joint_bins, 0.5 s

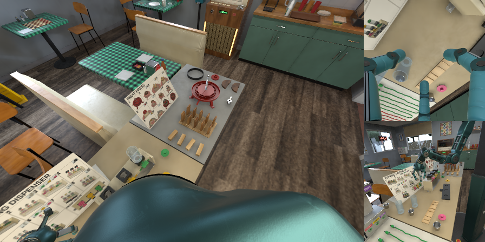R joints -76 18 99 -22 -81 -148, 229 426 213, 0 2 -100, -76 -64 -2, 72, tips 0 -44 152, 39 22 152, -38 22 152. Torso joints 839. Base. Head -25 55. Camera 95 -30 924, 52 -24 -82, -42 -91 0

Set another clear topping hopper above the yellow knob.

102 168 33 133 181 128 125 128 128 128 128 128 128 128 128 128 128 128 128 128 128 128
